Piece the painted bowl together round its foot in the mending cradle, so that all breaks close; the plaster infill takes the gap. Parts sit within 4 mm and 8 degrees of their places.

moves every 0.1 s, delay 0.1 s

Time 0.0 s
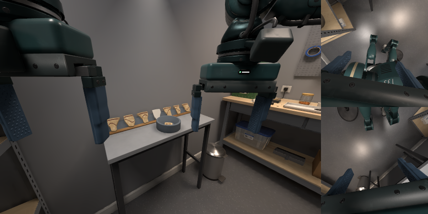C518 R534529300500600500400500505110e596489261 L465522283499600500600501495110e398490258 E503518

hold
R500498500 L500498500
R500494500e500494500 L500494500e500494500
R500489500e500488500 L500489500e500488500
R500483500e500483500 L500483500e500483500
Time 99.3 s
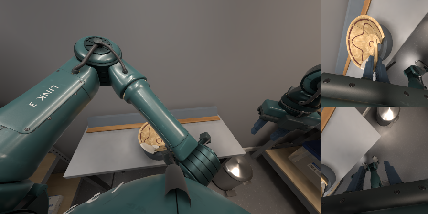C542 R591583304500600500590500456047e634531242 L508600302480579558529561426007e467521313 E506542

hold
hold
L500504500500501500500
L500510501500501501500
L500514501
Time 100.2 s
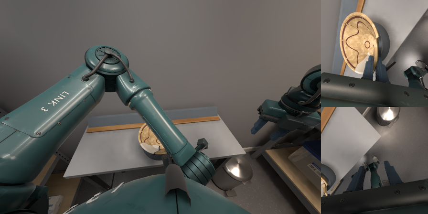C542 R591583304500600500590500456047e634531242 L507607302480579558528561426007e469526313 E506542

L498509504
L498508505
L498507505
L498507504
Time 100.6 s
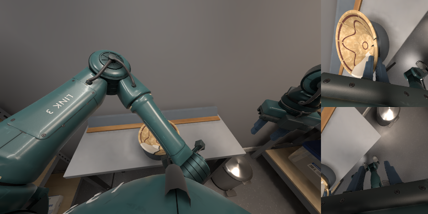C542 R591583304500600500590500456047e634531242 L507612304480579558528561426007e469528313 E506542

L498507504
L498507504
L499505503
L500503501
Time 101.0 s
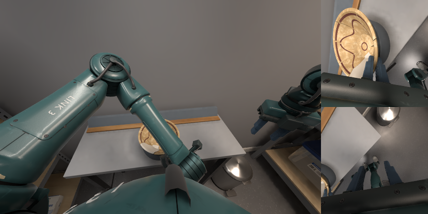C542 R591583304500600500590500456047e634531242 L506615306480579558528561426007e469530314 E506542

L500501500
hold
hold
L500501500500500500525
hold
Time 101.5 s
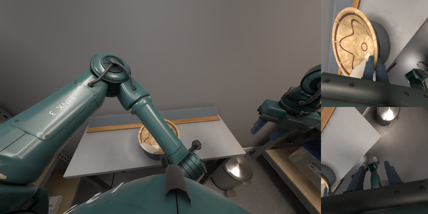C542 R591583304500600500590500456047e634531242 L506615306480579558528561426007e469530314 E506542

hold
hold
L500499500
hold
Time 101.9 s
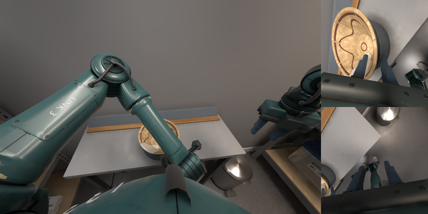C542 R591583304500600500590500456047e634531242 L506616306480579558528561426032e469530314 E506542

L500496499
L501489496
L501479493499499499500
L500470491498497498500
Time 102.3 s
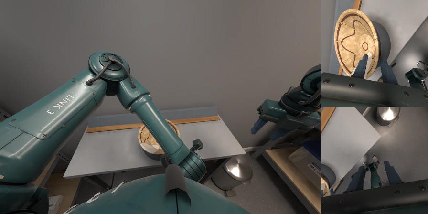C542 R591583304500600500590500456047e634531242 L506612305480579558528561426032e469529313 E506542

L489469494497494496538
L470474501495491495500
L457484509494490494500
L451494515495490494500
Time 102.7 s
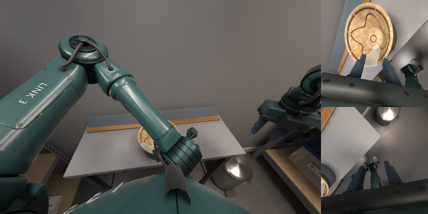C542 R591583304500600500590500456047e634531242 L498600304480584551540554426046e458521315 E506542

L450498518495490495500
L450497518495489495500
L454493516495490495500
L460488512495491496500
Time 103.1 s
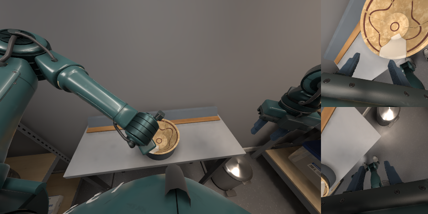C542 R591583304500600500590500456047e634531242 L476598311480589541555545430070e427518313 E506542

L471486508496493498500
L482488505498496499500
L492492503
L497497501
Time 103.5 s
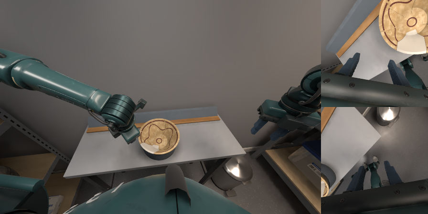C542 R591583304500600500590500456047e634531242 L465593314480592535563539433070e407517305 E506542

hold
hold
hold
hold
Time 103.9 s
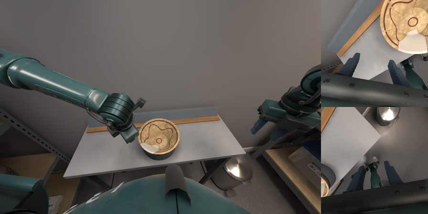C542 R591583304500600500590500456047e634531242 L465593314480592535563539433070e406516304 E506542

hold
hold
hold
hold
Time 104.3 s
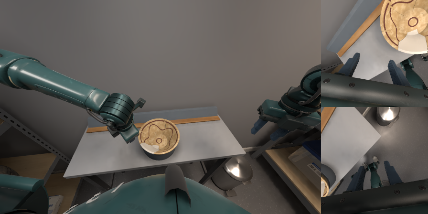C542 R591583304500600500590500456047e634531242 L465593314480592535563539433070e406516304 E506542

done
